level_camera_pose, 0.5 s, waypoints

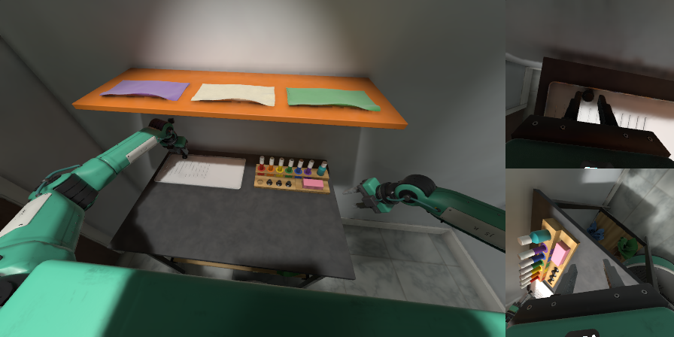R 385 574 344, -31 87 38, 55 50 -68, 50. L -376 618 661, 3 94 33, 99 0 -11, 32. Base. Head 6 49. Camera 669, 0 75 66, 100 0 0
R596644336469587538555550432050 L406654415503594533599500489032 B500500500 E500500

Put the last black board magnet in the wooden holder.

L406660415504594534599499489031
